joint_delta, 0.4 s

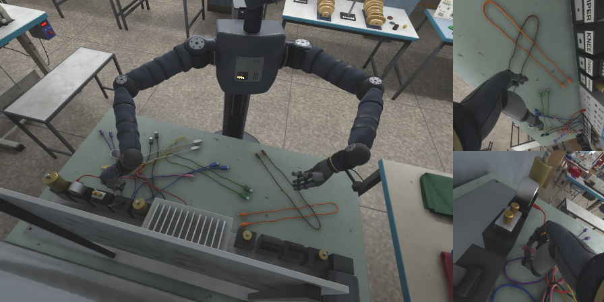R joints 72 62 -84 76 -133 90 -50, 558 -566 30, 21 -7 -97, -30 -95 0, 1, tips 18 34 107, 19 54 109, 7 45 62, -10 43 56, -21 42 51. L joints 94 42 -100 75 -55 69 -68, 606 138 153, -5 -94 -34, -2 -34 94, 96, tips 15 12 123, 21 -106 124, 4 -106 125, -13 -107 122, -28 -104 102. Torso joints 655. Base. Camera 954 -179 862, -57 8 -82, 6 100 5

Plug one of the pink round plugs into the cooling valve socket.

R500493502489492488505499t502520488i505479485m500499501r500499500l501499501 Lt500500500m500500500 B500500500
